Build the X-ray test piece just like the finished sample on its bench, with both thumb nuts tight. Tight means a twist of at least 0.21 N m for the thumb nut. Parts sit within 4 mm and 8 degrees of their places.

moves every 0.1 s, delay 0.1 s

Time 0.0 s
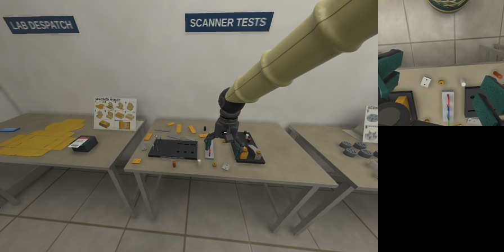C532 R538595351500600500410500544112e567462261 E526532

hold
B502500503
B506500511
B511500523
R499501502 B517501535
B522501545
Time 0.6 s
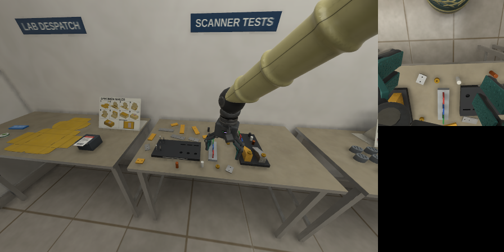C532 R538594351500600500410500544112e567462260 E526532

B527501553
R499500501 B531502562
B535502570
B537502573
B539503577
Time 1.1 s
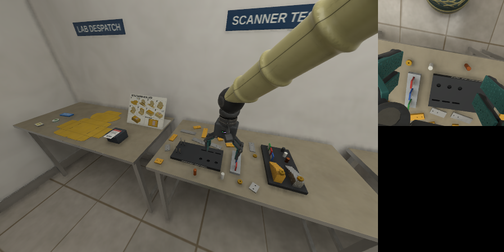C532 R538594351500600500410500544112e567462258 E526532

B540503580
B540503578
R499500500 B539503576
B537503572
B534502566
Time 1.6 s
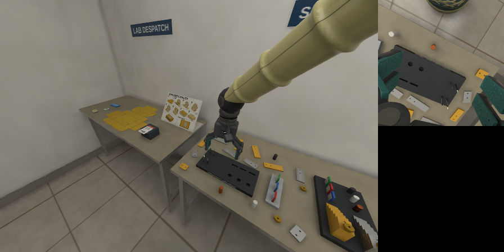C532 R538595351500600500410500544112e567462258 E526532

B530502558
B526502551
B521501541
R500500499 B516501530
R501499498 B510501520
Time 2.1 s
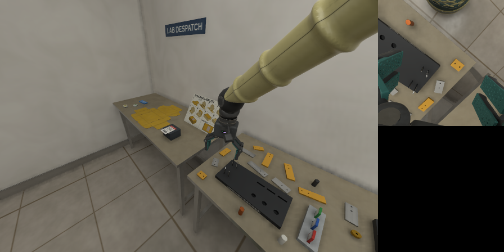C532 R538595351500600500410500544112e567462261 E526532

B504500509
R501499498
hold
R500500500
hold
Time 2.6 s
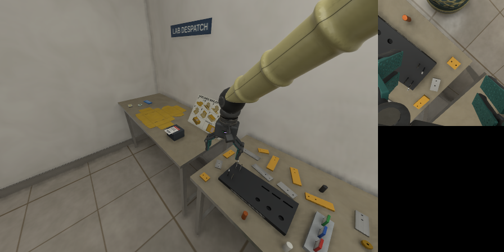C532 R538594351500600500410500544112e567462261 E526532

hold
hold
hold
hold
E498501
E483505
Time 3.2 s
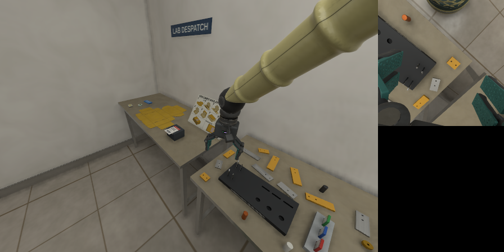C532 R538595351500600500410500544112e567462261 E526532

E454513
E420522
E389531
E369537
E364538
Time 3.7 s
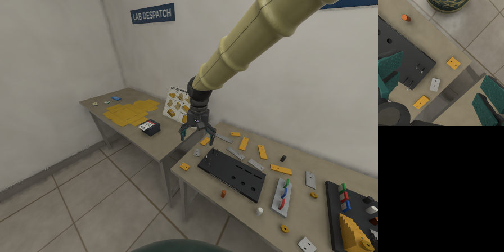C536 R504593357500600500402500518112e555460279 E510537

E375535
E400528
E435518
hold
hold
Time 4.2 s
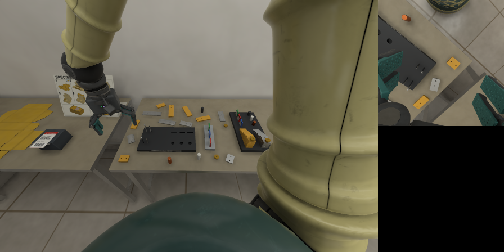C546 R430589337500600500409500459112e517456303 E475547

hold
hold
hold
hold
R509504504500501500460
R520510510500502500460
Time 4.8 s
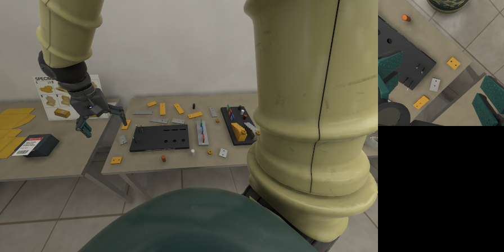C547 R425589334500600500411500454112e514456303 E472547

R536518519500503500460
R548523526500504500460
R553525528500506500460
R554526528500507500473e521502516
R554526529501508499500e520503517
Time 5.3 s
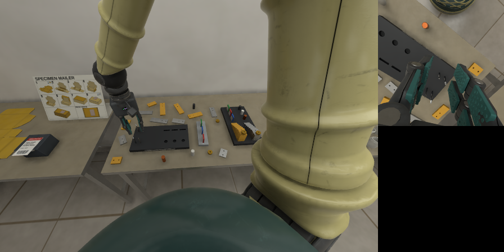C547 R447600345499600500408499462030e522456309 E472547

R554527529501508499500e517504517
R554527528500508499500e515505515
R554527527500509500500e514505515
R555527527501509500500e514506517
R555527528501509499500e514508519
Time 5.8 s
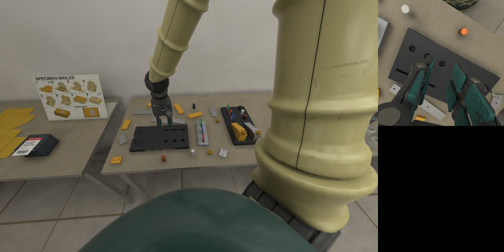C547 R480617361499600499402499478030e535460321 E472547

R556528528501509499500e514510521
R556528528501509499500e515512522
R556528528501508499500e516514524
R555527528501507499500e518515525
R553525528501506499500e520516524
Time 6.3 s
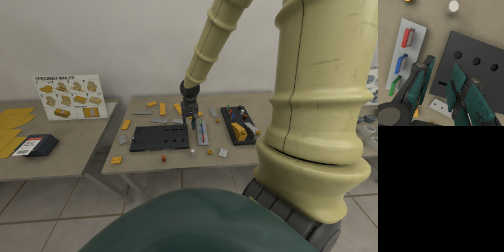C547 R507630374499600499400499492030e544465332 E472547

R548523526501505499500
R536517519
R521510512501502499500
R509504506
hold
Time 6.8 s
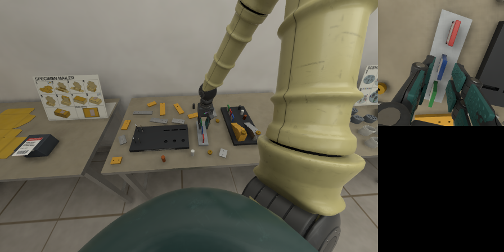C547 R526640384499600500400499498030e554473342 E472547

hold
hold
R498504500
R495510499
R496517499
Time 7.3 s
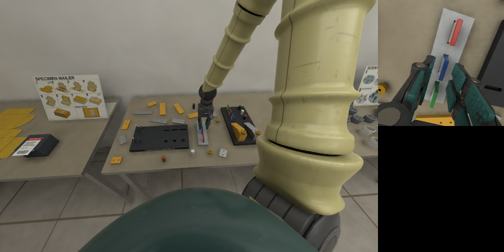C547 R526641384500600500400500498030e553473343 E472547

R498521500
R500518500
R500512500500500500470
R499505499
R499501499
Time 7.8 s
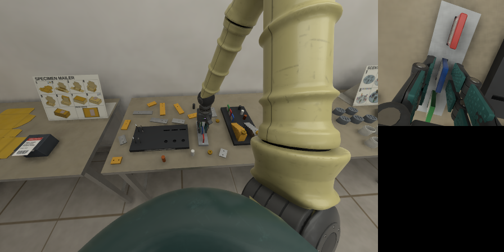C547 R525650384500600500400500498022e547479349 E472547

hold
R500499500
R500491500
R499483500500499500500
R495480499500495500500
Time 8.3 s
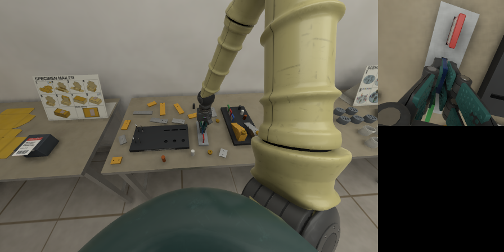C547 R525647384500600500400500498007e548478348 E472547

R489483499500490500500
R480490500500486500500
R472495501500483500500e498502502
R463497501500476500500
R458497501500469500500
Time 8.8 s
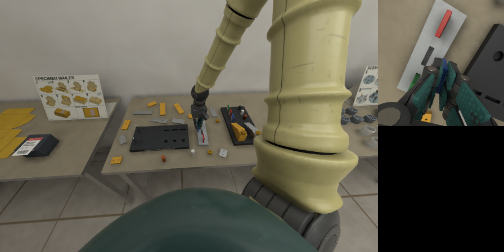C547 R515641384500600500403500474007e549475344 E472547

R455498501500464500500
R454499501500461501500
R454499502500460501500e503517519
R455499503500461501500e503519520
R456498503500463501500e500519518
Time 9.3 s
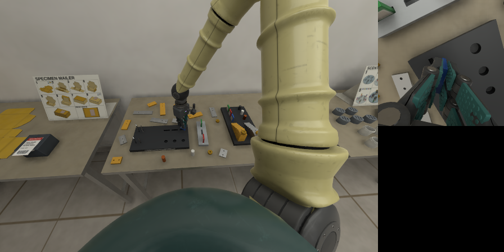C547 R491641385501600500443500418007e547481351 E472547

R457498502500466501500e497519517
R462498501500473500500e494516515
R469500501500479500500e492514512
R474505501500482501500
R478508500500484501500
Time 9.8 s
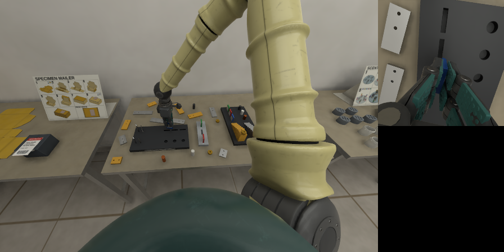C547 R471640387501600500492500400007e544490360 E472547

R487510499500489501500
R495510500500495500500
R500506500
R500502500
hold
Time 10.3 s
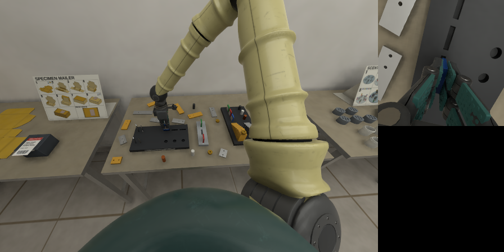C547 R466644387500600500506500400007e540495363 E472547

hold
R501500500
R501501501
hold
R500501500
R500504500
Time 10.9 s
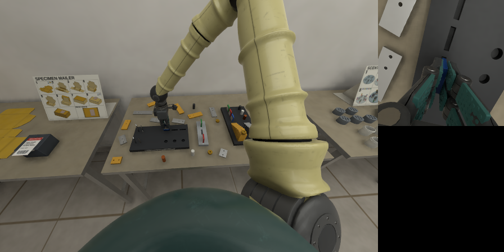C547 R467645387500600500505500400007e540495364 E472547

R500507500
R500505500
hold
R500499499
hold
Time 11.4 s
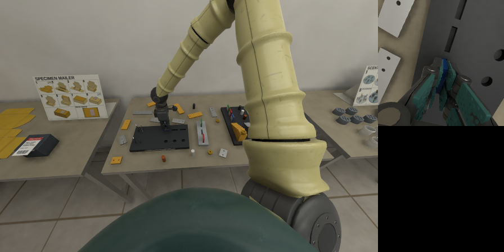C547 R467647388500600500505500400007e539496364 E472547

R500501500
R499503500
R499505500500500501515
hold
R500501500500500500500
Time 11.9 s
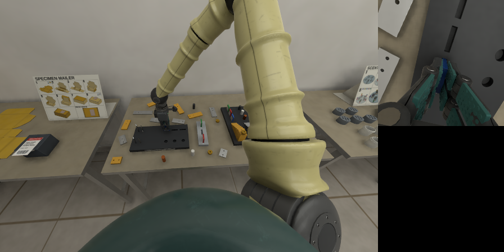C547 R467648388500600500505500400014e538497365 E472547

hold
R500499499500500500508
R500492499
R501484499500499500500
R504475499500493500500
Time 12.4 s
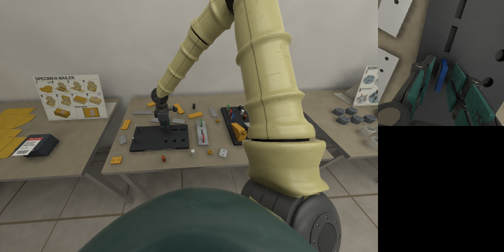C547 R467647387500600500505500400030e539496364 E472547

R509470497500485500500e532491495
R517472495500478500500e542494496
R526480491500473500500e546499498
R531492490500472500500
R534502489500472499500
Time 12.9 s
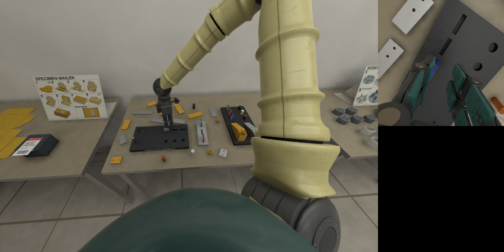C547 R474634385499600500535500406030e557492361 E472547

R539506487500470499500
R543507485500466500500e552513498
R547506484500464500500e558516496
R550506484499464499500e559516493
R550505483500464499500e560516488
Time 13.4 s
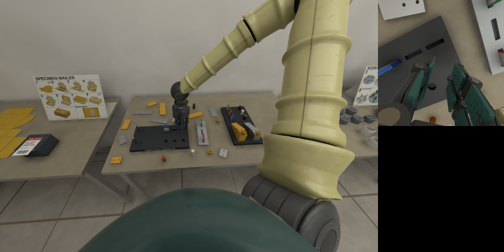C547 R495636378499600500582501443030e583498360 E472547

R551505483500466499500
R547504484500472499500
R540504487500479499500
R528504491500487499500
R517502494500493499500e519508491
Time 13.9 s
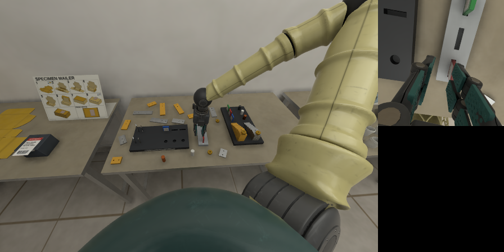C547 R520639369499600500600501495030e613506351 E472547

R507501498
R502500499
R500500500
hold
R500501500
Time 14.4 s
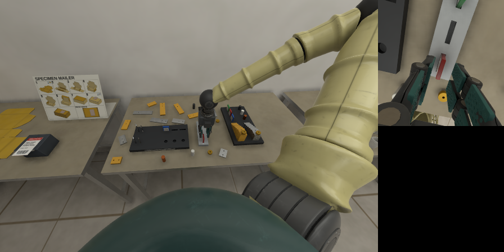C547 R525640368500600500600500502030e619508348 E472547

R499511500500499500500
R498521500
R498523500e489509514
R500518500500500500470e493509511
R500510499e497506506
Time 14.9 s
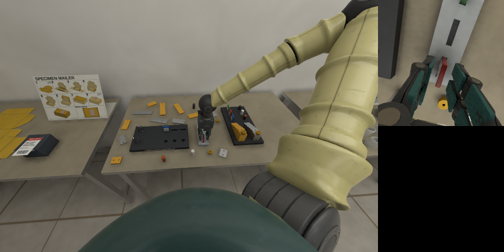C547 R525647368500600500600500503030e615510352 E472547

hold
hold
R500498500
R500491500
R499484499500501500500
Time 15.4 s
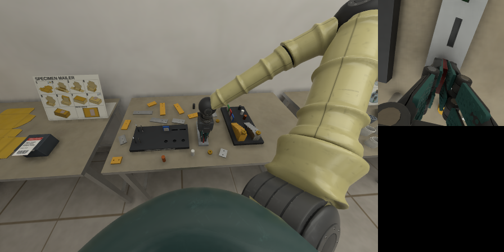C547 R525649368500600500600500503007e614512354 E472547

R497482500500505500500
R493484502500509499500
R485489506500513499500e487492504
R478494510500517500500
R472496513500523500500
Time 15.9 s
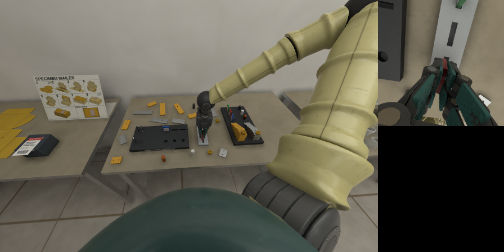C547 R522642369500600500600500490007e612507352 E472547

R468497514500529501500
R464498515500534501500e457489514
R462499516500537500500e455490514
R462499516500538500500
R462499515500538501500
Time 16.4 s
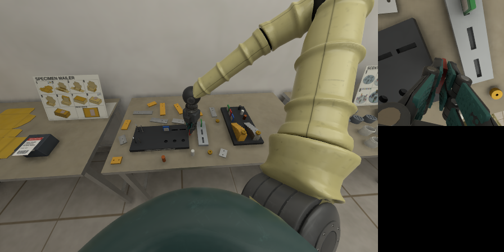C547 R505641377501600500579499439007e591501360 E472547

R465498514501536501500e457490506
R468497514501532500500
R472498512500526501500
R475500510500520501500
R479504509501518500500
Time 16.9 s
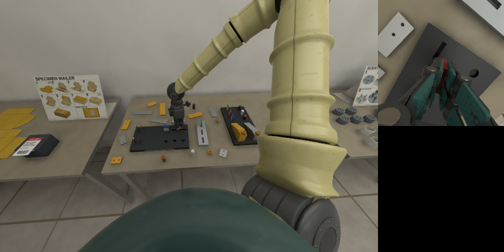C547 R487640385500600499529499404007e568496363 E472547

R483509507501517500500
R490511504500511500500
R497509502500504500500e494506504
R501505500500501501500
hold
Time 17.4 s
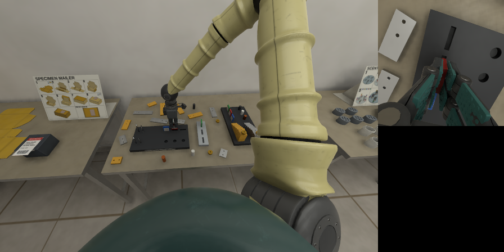C547 R480644388501600500506500400007e556497365 E472547

hold
hold
R500501500
R501502500
R501504500
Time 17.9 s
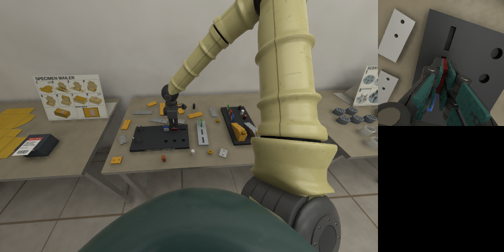C547 R480645388500600500505500400007e557497365 E472547

R500506500
R499505500
hold
hold
hold
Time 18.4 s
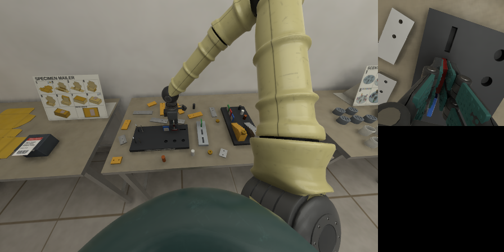C547 R480647388500600500505500400007e556498366 E472547

hold
R500503500
R500506500500500500515
R500505499
hold
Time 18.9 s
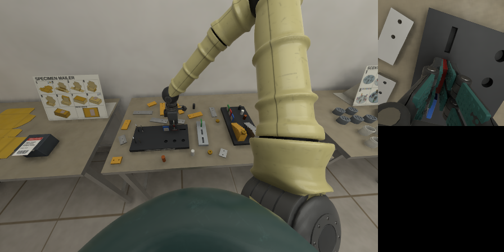C547 R480648388500600500505500400012e555499366 E472547

hold
R500499500500500500508
R499493500
R500484500500498500500
R503474501500491500500
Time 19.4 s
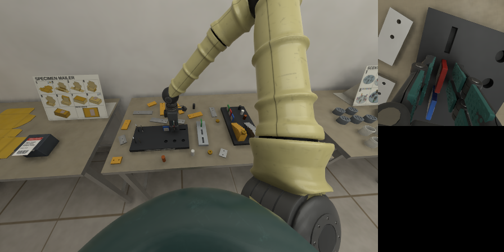C547 R480648388500600500505500400030e555498366 E472547

R507469502500482500500e532496494
R515474504500472500500e542504497
R523483507500465500500e547511499
R528493508500464500500e545516501
R530500508500466499500e542518501
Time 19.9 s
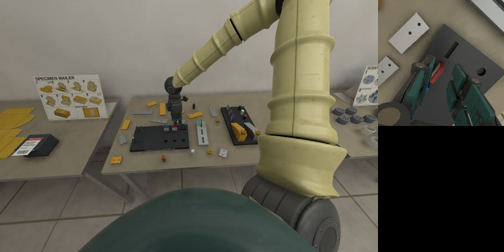C547 R486635390500600500543500410030e573498363 E472547

R535505509500465499500e544521500
R539507511500463500500e548524498
R543507512500461500500e550525495
R544507512500461500500e550525492
R542507511500466500500e546524490
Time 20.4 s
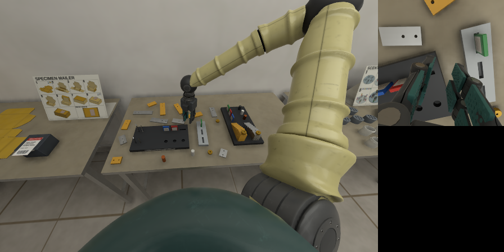C547 R508637396500600500593500464030e604513361 E472547

R538506510501472499500e539521489
R529505508501481499500
R518503506500489499500
R507501503
hold
